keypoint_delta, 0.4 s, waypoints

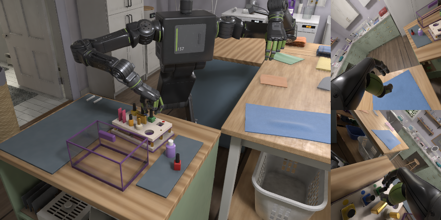R -55 584 1002, 1 100 0, 100 -1 -2, 25, tips 15 27 125, 24 67 125, 6 66 125, -10 40 62, -21 39 57. L 447 373 1124, 0 100 -1, 17 1 99, 32, tips 15 -23 124, 24 -70 125, 7 -70 125, -10 -41 66, -21 -39 60. Base. Camera 698, 0 50 87, 100 -1 0

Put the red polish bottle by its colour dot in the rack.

R500465500504500500495500501t500500500i500501500m500500500r499501504l500500502 L500500500t500500500i500501500m500501500r500500500l500500500 B500500500
